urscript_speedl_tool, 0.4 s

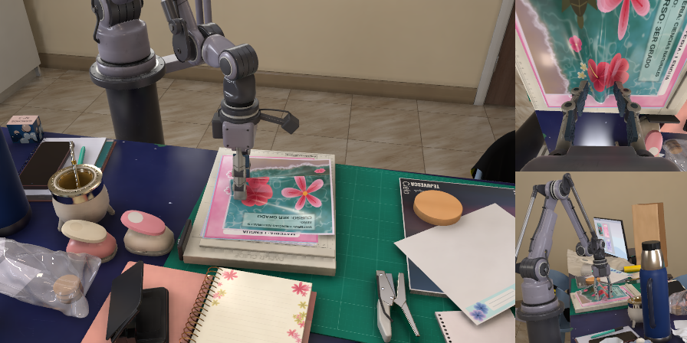R -33 555 727, 0 100 0, -9 0 -100, 45. Camera 602, 0 59 81, 100 1 0

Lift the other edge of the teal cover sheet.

speedl(in_tool([0.000, 0.001, -0.098, 0.00, 0.00, 0.00]), a=5)
rq_move(189)
